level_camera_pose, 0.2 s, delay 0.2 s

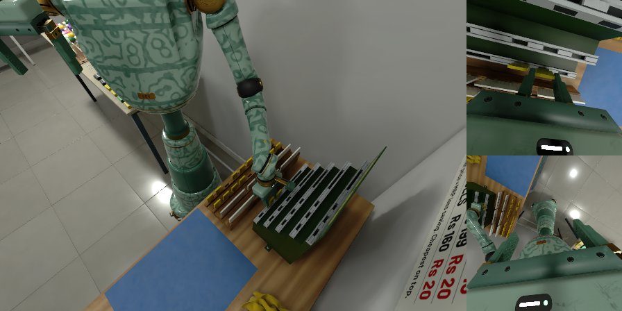R -388 244 400, 0 100 0, -100 0 3, 110. L 117 774 334, 17 97 -17, -69 0 -72, 35. Base. Camera 959, -3 82 57, 100 3 0
R403561350500600500400500503110 L529693333517597483431500428035 B500500500

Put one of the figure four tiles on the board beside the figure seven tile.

L529696334517597483431500428000
